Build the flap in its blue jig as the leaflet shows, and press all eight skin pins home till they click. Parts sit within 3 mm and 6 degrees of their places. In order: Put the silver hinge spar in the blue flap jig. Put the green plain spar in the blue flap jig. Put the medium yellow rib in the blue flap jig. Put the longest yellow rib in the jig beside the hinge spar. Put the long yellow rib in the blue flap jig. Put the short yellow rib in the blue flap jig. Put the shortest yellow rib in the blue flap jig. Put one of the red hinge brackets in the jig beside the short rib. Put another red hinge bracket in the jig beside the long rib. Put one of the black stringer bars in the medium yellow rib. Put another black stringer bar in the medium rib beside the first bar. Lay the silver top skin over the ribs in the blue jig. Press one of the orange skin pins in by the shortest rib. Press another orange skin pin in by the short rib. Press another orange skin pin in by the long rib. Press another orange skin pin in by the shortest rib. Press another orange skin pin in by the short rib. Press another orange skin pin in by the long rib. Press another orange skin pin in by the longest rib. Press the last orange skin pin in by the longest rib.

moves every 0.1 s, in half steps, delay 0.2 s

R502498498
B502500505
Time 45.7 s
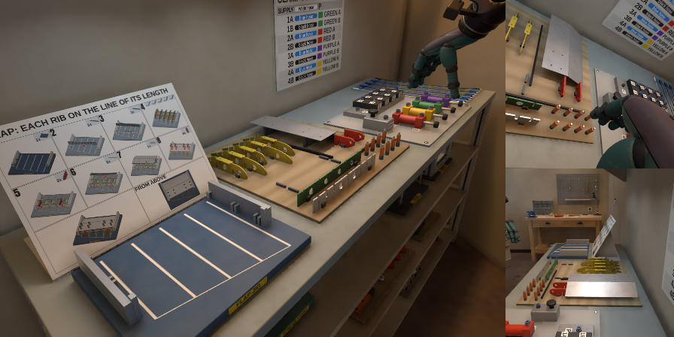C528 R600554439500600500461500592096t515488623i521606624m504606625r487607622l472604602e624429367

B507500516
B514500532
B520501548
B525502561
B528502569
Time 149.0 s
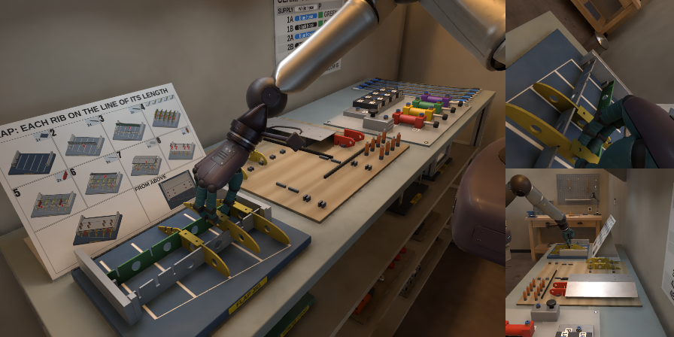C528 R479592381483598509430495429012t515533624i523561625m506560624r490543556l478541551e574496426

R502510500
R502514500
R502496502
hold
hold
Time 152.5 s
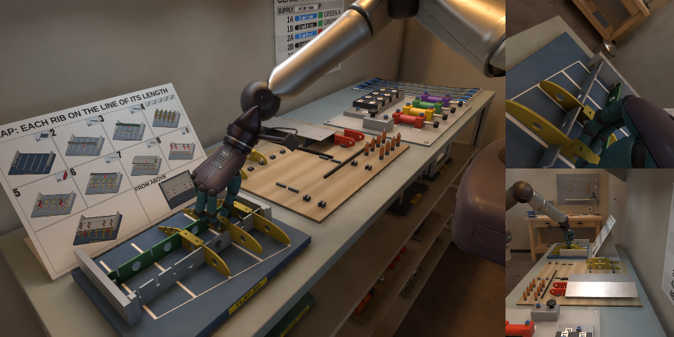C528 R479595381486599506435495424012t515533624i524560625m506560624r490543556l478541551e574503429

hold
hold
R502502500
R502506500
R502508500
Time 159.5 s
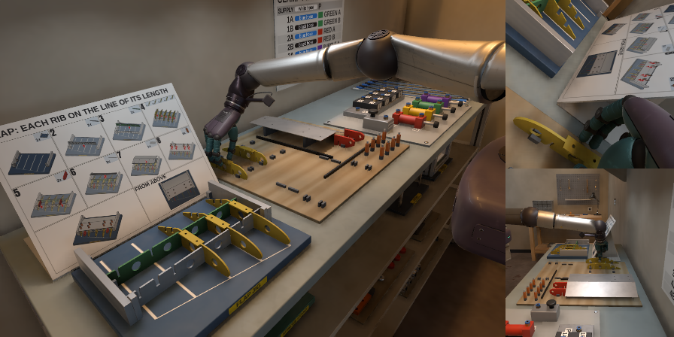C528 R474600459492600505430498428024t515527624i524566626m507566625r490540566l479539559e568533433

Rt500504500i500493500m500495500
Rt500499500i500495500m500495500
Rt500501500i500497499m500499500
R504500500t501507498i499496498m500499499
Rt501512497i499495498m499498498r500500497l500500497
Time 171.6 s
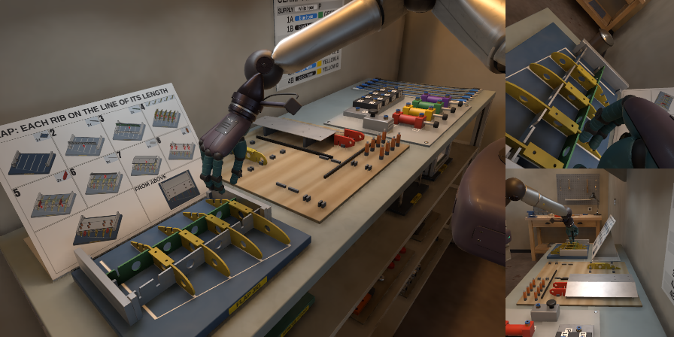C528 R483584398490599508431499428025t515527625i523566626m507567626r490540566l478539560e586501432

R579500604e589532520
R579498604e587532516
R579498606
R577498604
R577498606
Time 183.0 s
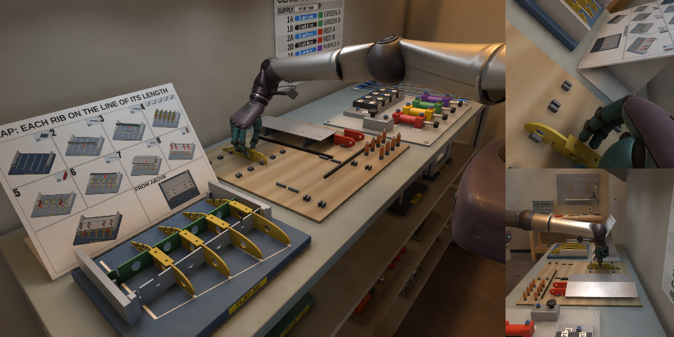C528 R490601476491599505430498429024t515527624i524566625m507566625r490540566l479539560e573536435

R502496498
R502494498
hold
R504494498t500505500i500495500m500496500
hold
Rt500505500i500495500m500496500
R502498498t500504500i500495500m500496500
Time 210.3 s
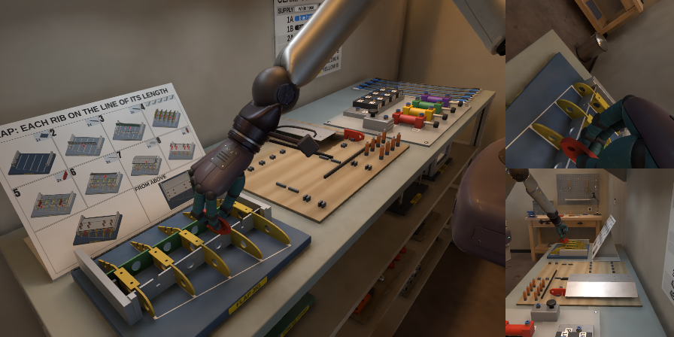C528 R479585364479596516431497428002t515538624i524555625m506555625r490543556l478542551e568478411

R428506411
R442512429
R455518446
R470516461
R481514473
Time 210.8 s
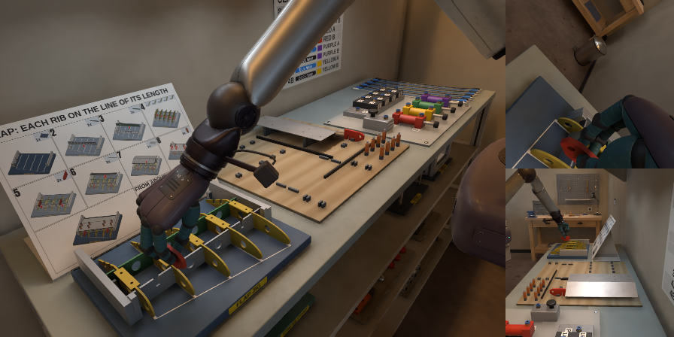C528 R463586347479596516431497428001t515538624i524555625m506555625r490543556l478542551e551478394

hold
hold
R502500498
hold
hold
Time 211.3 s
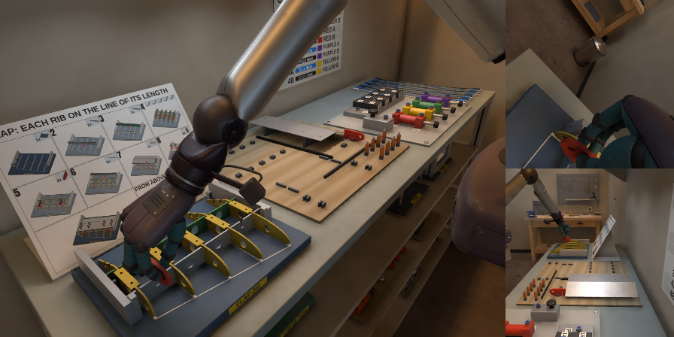C528 R460589343479596516431497428001t515538624i524555625m506555625r490543556l478542551e546480388

hold
hold
R504498502t502511497i498494498m500496499
hold
hold
R504498502
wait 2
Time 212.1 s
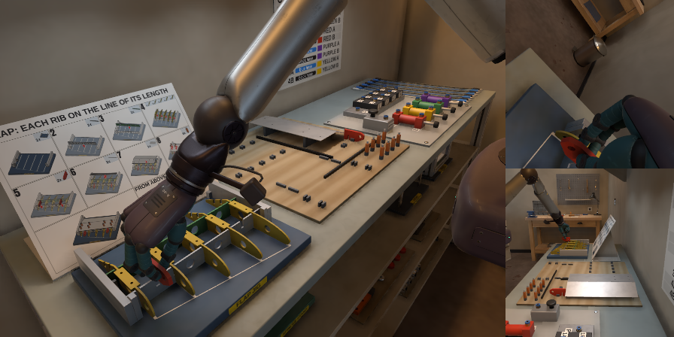C528 R460589343479596516431497428002t515539624i523555625m507556626r490543556l478542551e546480388

R504500500t502510496m499495497
R506502500502498504500
R506508500502498506500
R506510502504498508500
R506514502
R504514502
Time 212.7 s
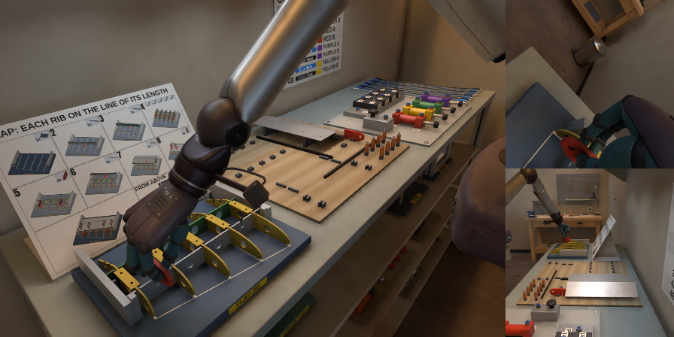C528 R460590343478596517431497428001t515539624i523555625m506555625r490543556l478542551e546479387

R504514500500500502500
R502514500
R504512498
hold
R504504500
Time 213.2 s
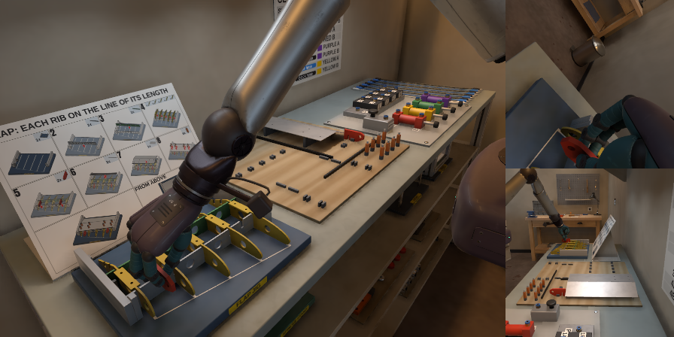C528 R460593343475595518431496427001t515539624i523555625m506555625r490543556l478542551e544479383

hold
hold
hold
R502500500500498498500
R500500500498498498500
hold
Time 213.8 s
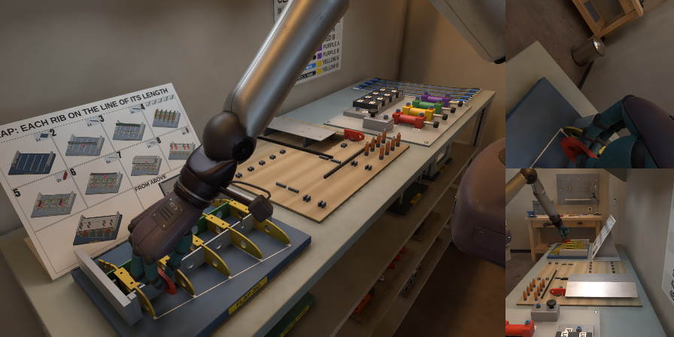C528 R461594343475595518431496427001t515539624i523555625m506555625r490543556l478542551e543479382

R500500500
R502500500
R502504500t501510497m500496499
hold
R502506502
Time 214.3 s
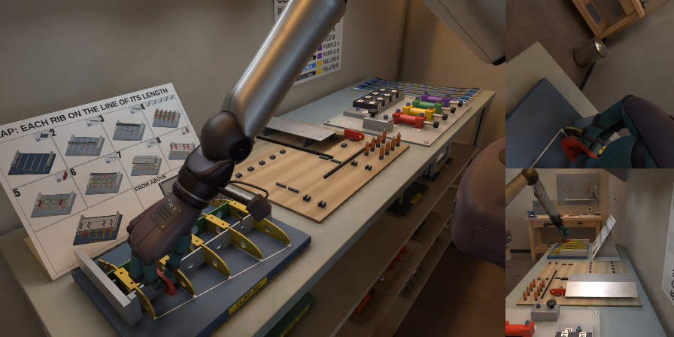C528 R460594343476596517432496427001t515539624i523555625m506555625r490543556l478542551e543481385

hold
R504506502
R504506500
R504508500
R504508500
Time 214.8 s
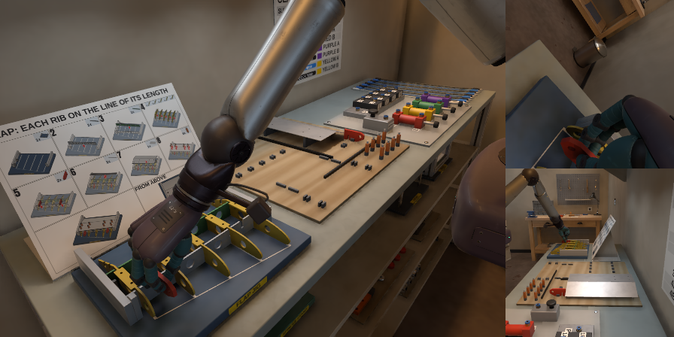C528 R460596343476596517432496427002t515538624i523555625m506555626r490543556l478542551e543482385

R502508502
R502506502
R502506500
hold
hold
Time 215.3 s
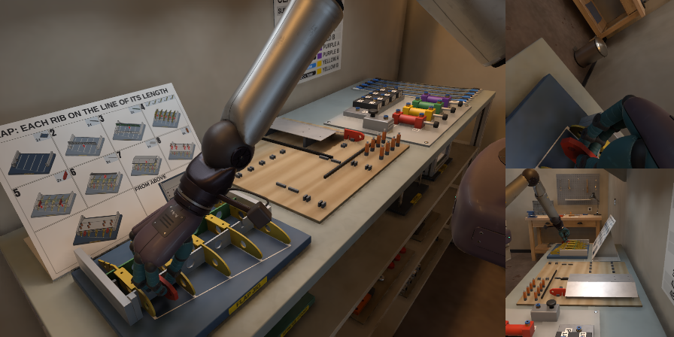C528 R460598343476596517432496427002t515538624i523555625m506556626r490543556l478542551e542482384

hold
hold
R504502500
R504504500t500508497i499496498m500496498
Rt500503499i500498499m500499499
Rt500499500i500501500m500501500
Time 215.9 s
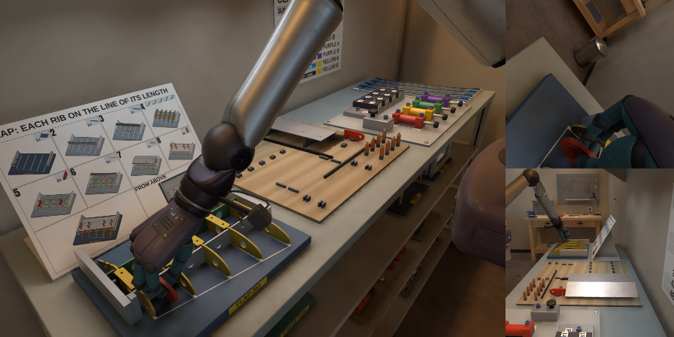C528 R460598343476596517432496427002t515538624i523555625m506555626r490543556l478542551e541483383

Rt500497500i500503500m500503500
Rt500497500i500504500m500504500
Ri500503500
hold
hold
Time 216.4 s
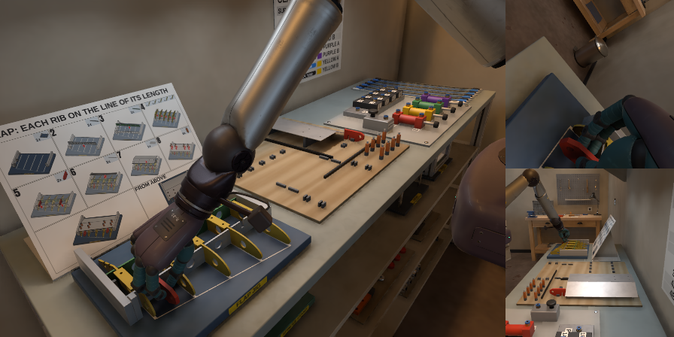C528 R460599343476596517432496427008t515535624i523558625m506559625r490543556l478542551e541483383

Rm500501500
hold
hold
R502494502m500502501
R502486502t500498500i500502500m500503501r500499502l500499501
R502474502r501497503l501498505
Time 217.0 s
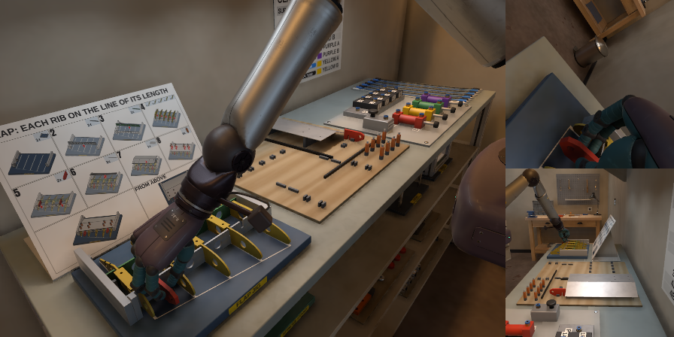C528 R460599343476596517432496427010t515535624i523559625m506560625r490543556l478542551e541483383

R504460502t500495500i500505500m500504499r500498506l500499503
R506448508r500499504l501499505
R511442519t500496500i500504500m500503499l501499504
R524444549r500500502
R540450578t500498500r500500502l500500502
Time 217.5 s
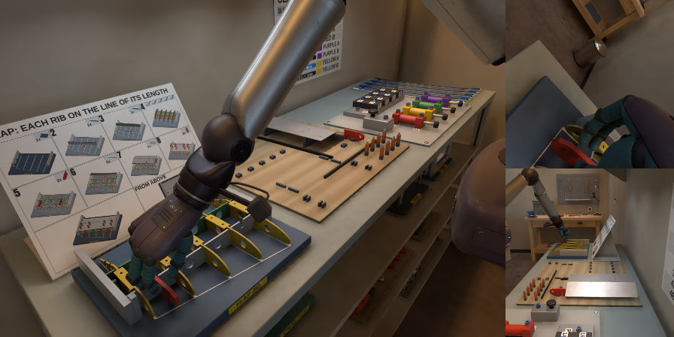C528 R461594344476596517432496427019t515530624i523564625m506565625r490540561l478540555e544481386

R553460604i500501500r500500502e586514624
R562468617r500500502l500500501
R566480619500500498500r500500502
R570490619
R572496617
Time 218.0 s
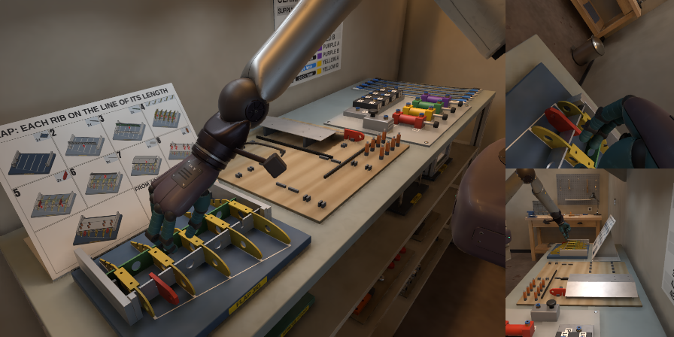C528 R468585358476596517432496427024t514528624i523566625m506566625r490540564l478540559e557480403

R572498617
R574498619500502498500
R574498619
R576500618
R578500618
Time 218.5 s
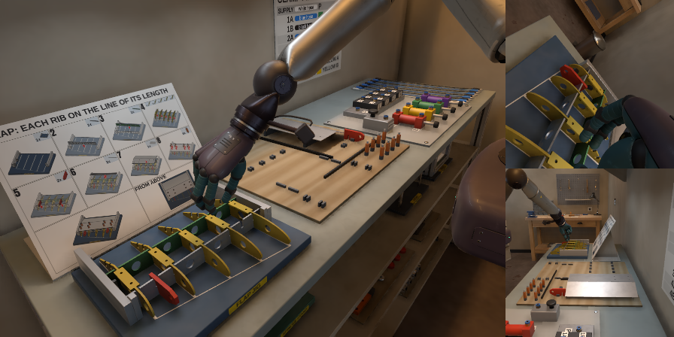C528 R481584381477596517432496427024t514527624i523567625m506566625r490540566l479539559e579488424

R580500618500500498500
R582498618e624564536
R586498614e621560526
R587498608e619556516
R589500606e612552506
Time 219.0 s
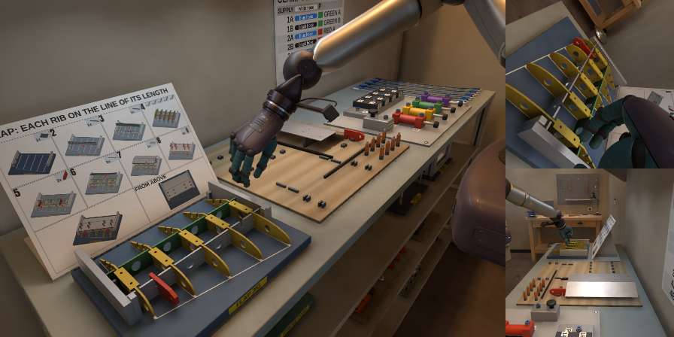C528 R495584401478596517431497427024t514527624i523567625m506566625r490540566l479539559e603499434

R589502606e606550499
R590504610e598550495
R590504610e590548492
R590508610500502498500e582544488
R589508606
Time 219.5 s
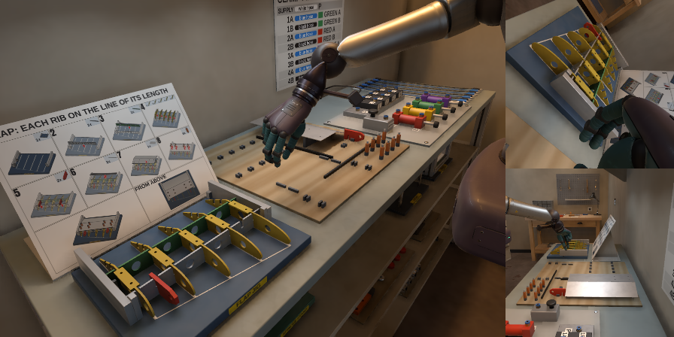C528 R512584423478596517431497427024t514527624i523567625m506566625r490540566l479539559e626510436

R589508604
R589506604
R589504604
R589504606e541534486
R589504606
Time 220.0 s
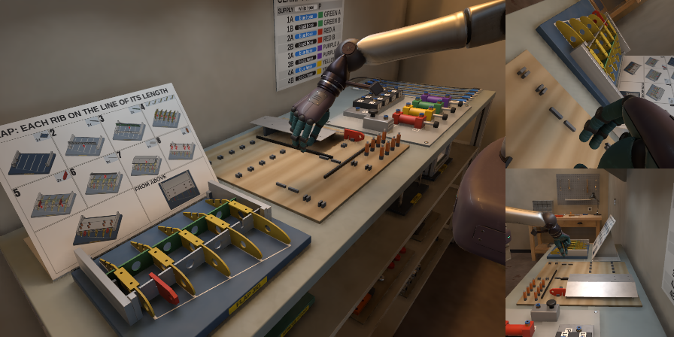C528 R531586446478596517431497428024t514527624i523567625m506566625r490540566l479539559e640518433

R589506608
R589506606
R589506606
R589506604e502524502
R587508602e494526506
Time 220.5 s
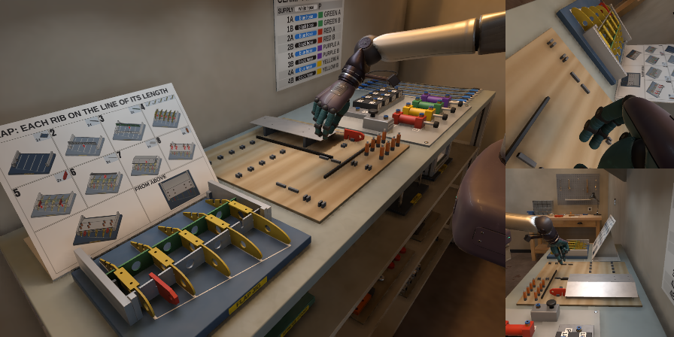C528 R548587467478596517431497428024t514527624i523567625m506566625r490540566l479539559e647524430

R583510600e485526511
R579512594e477522513
R568520583e473524515
R557524567
R545528554
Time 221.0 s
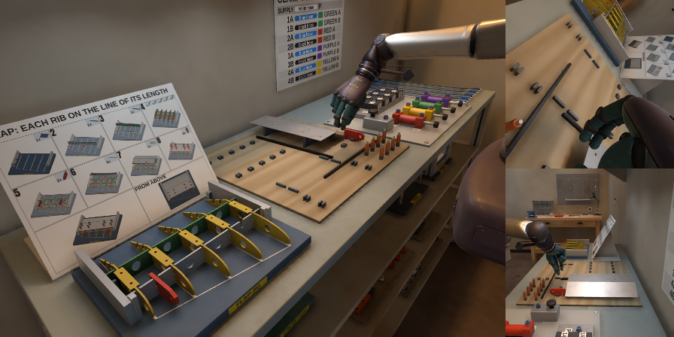C528 R565589487478596517431497428024t514527624i523567625m506566625r490540566l479539559e646528432

R538532544
R528528535
R521520525
hold
R506504506
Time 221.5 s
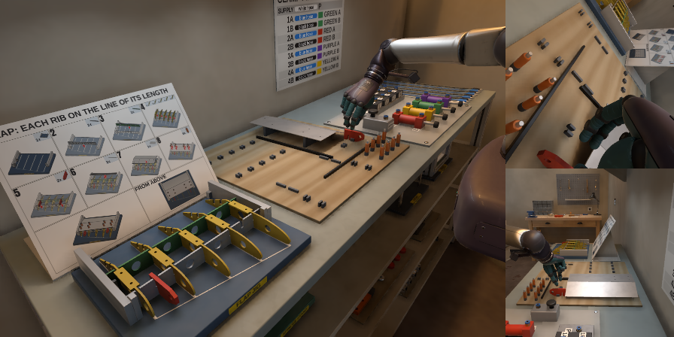C528 R574594498478596517431497428024t514527624i523567625m506566625r490540566l479539559e640533434

hold
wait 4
R500498496
R498498494
hold
hold
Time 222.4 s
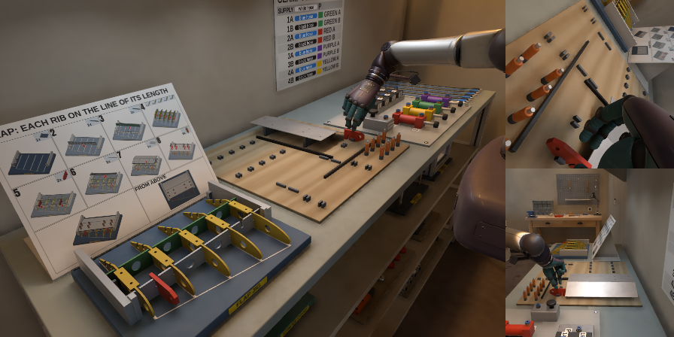C528 R576596501479596517431498428024t514527624i523567625m506566625r490540566l479539559e639534435

hold
R502500496
R502506496
R504512496
R506518496502500500500
R504522498
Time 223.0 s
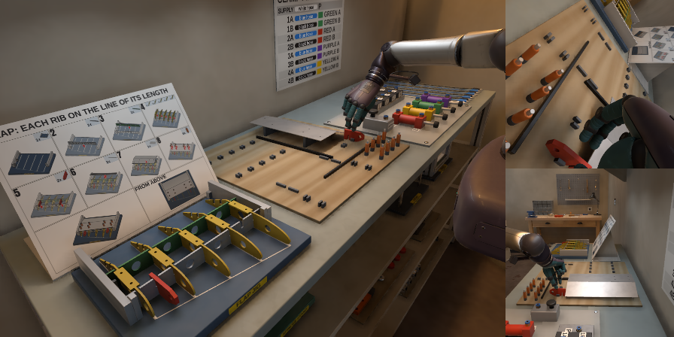C528 R576596500479596517431498428024t514527624i523567625m506566625r490540566l479539559e639534435

R502522498
R500518498
R500512498
hold
hold
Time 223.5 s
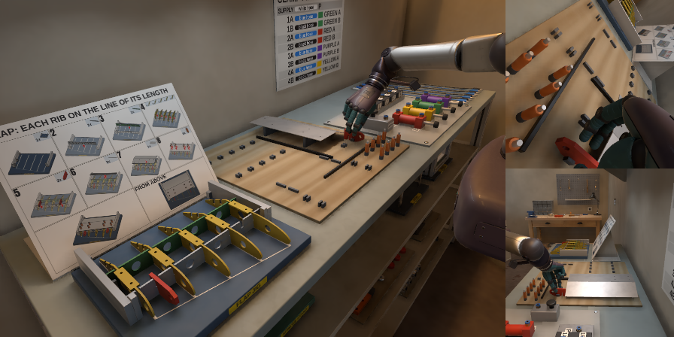C528 R576600500479596518431498428024t514527624i523567625m506566625r490540566l479539559e639536435

hold
hold
R502500496t501502500i500499500
R502502494t501507499i500497500m500498500r500500498l500500499
Rt500505500i500495500m500496500r500500501l500499500
Ri500495500r500500501
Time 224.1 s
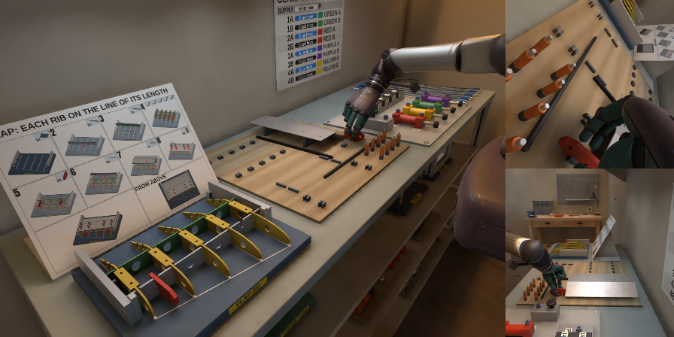C528 R576602500479596518431498428022t515529624i523566625m506566625r490540566l479539559e639536435

Rt500502501i500495500m500496501
Rt500503500i500495500m500496500
Rt500504500i500495500m500495500
Rt500505500i500495500m500495500
Rt500504500i500495500m500495500
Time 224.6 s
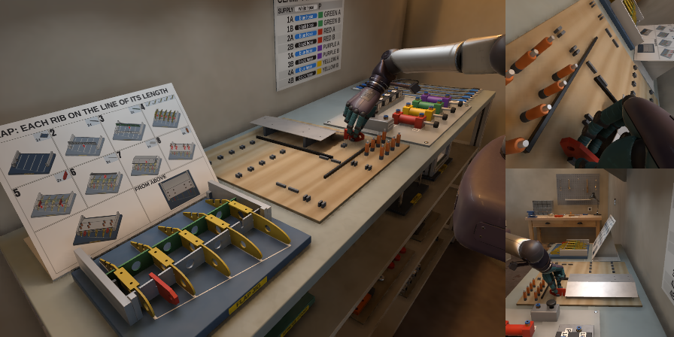C528 R577602500479596518431498428011t515534625i524559625m506560625r490540566l478539559e640536434

Ri500497500m500495500
Ri500498499m500499499
Rt501507497i499496498m500498498r500500499l501501499
Rt501512496i499495498m499496498r500500497l501501497
Rt501513496i498494498m499495498
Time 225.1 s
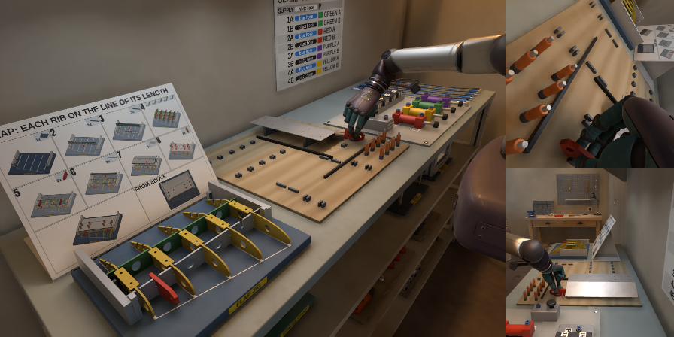C528 R577602500479596518431498428003t515536625i524555626m507555626r490540566l478539559e640536434

Rt501512496r500500497l501500497
Rt501511496r500500497
Rr500500497l500500498
Ri499493497r500500497l500500498
hold
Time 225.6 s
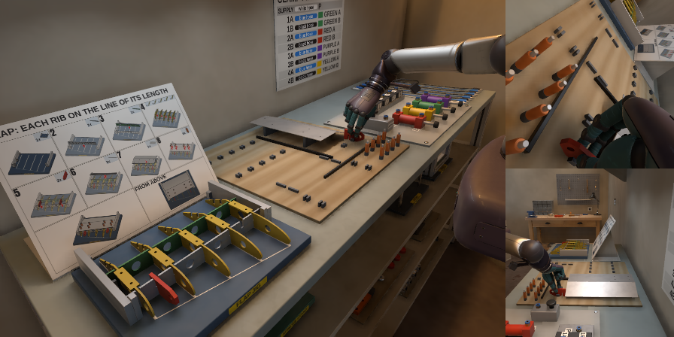C528 R577602500479596518431498428002t515539624i523555626m506556625r490540561l479539555e640536434

Rr500501497l500501498
hold
R504496494
R506494492r500501499l500501499
R509486490
R509478488
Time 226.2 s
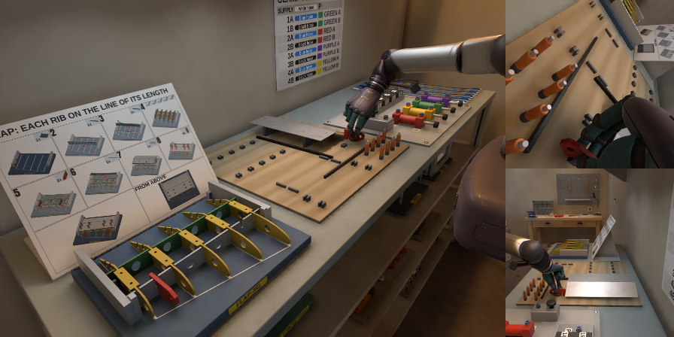C528 R577602500479596518431498428001t515538624i524555625m506556625r490541558l479540552e640536434

R507464490i499494498m500494497r499501499l500501499
R506452490
R504444490
R499444484
R484448463e529474483
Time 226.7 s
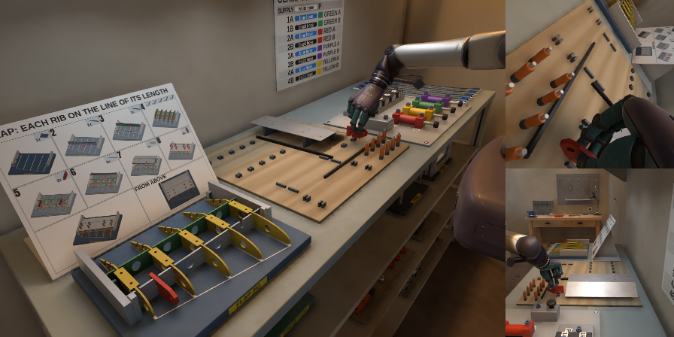C528 R578599498479596518431498428001t515538624i524555625m506555625r490542556l478542551e643533433

R469454439500502500500
R456458418502502498500
R449464406
R441474399e537470476
R435486395e529480481
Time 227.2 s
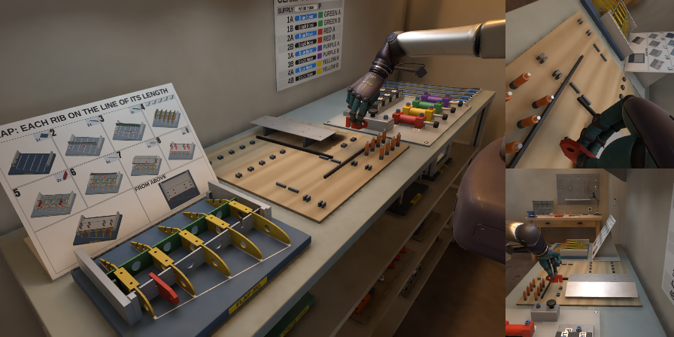C528 R575588491479596518430499428001t515538624i524554625m506555625r490542556l478542551e648527430

R429492391
R424496390
R424496388
R426496385e502478496
R426496383e494478500
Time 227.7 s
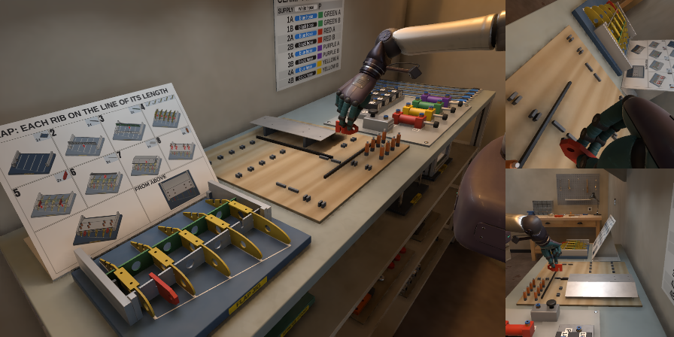C528 R562585472480596519430500429001t515538624i524554625m506555625r490542556l478542551e653522426

R424498384e486478505
R422498384e476474509
R420496386e467470514
R420494386e459464516
R422492386e451460516
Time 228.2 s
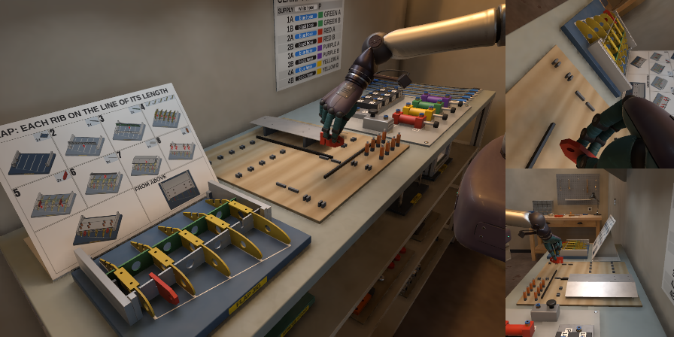C528 R548585452480596519430500429001t515538624i524554625m506555625r490542556l478542551e652517427

R424492384e443456517
R426492383e435452517
R426494385e425448516
R426494385e413444514
R424494388e402440511
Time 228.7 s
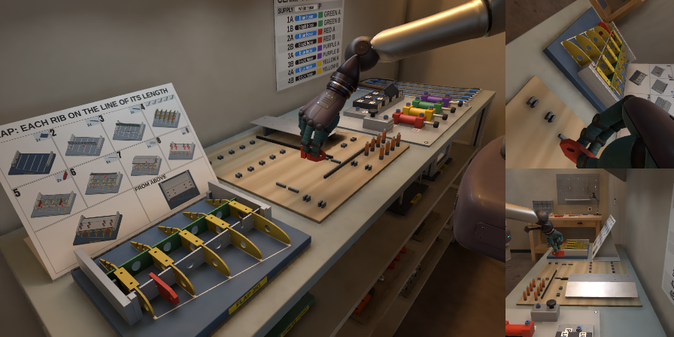C528 R532584431480596519430500429001t515538624i524554625m506555625r490542556l478542551e642509430

R424496386e390436503
R424498388e380434496
R422500388e371430486
R422500390t502511497r500501499e363430475
R421500392e358430463
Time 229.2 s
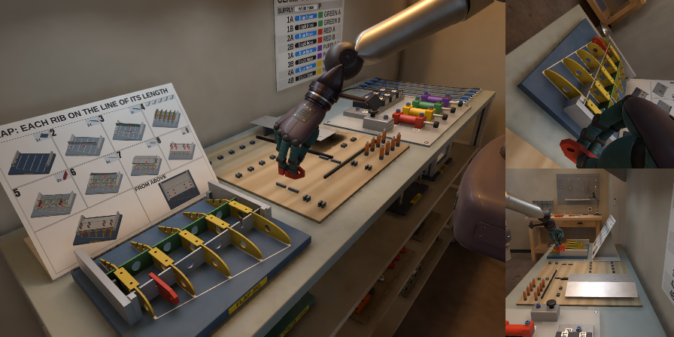C528 R517583409481596519430500429001t515538624i524554625m506555625r490542556l478542551e622497432

R425502398e362434453
R429504405e369442446
R442510423e389456447
R457516442e410468454
R472518459e434480465
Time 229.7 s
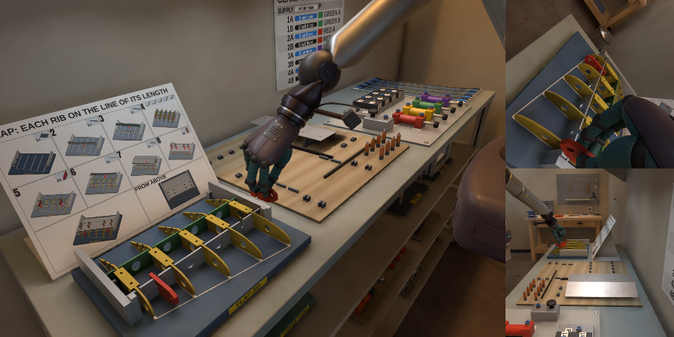C528 R500584387481596519430500429001t515538624i524554625m506555625r490543556l478542551e595483425

R481514473e453488474
R489508485e471494485
Re486498493
hold
hold
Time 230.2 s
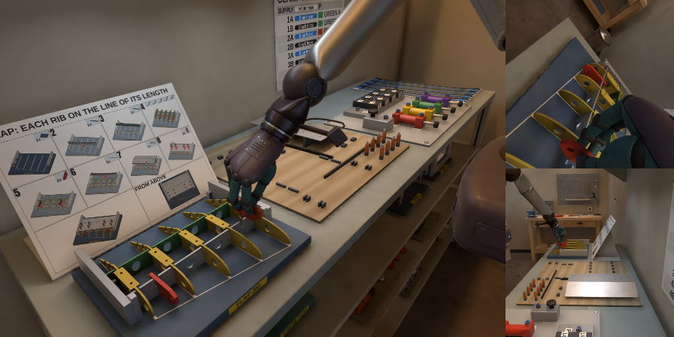C528 R493587379480596519430500429001t515538624i524554625m506555625r490543556l478542551e582479419

hold
hold
hold
R504500502
hold
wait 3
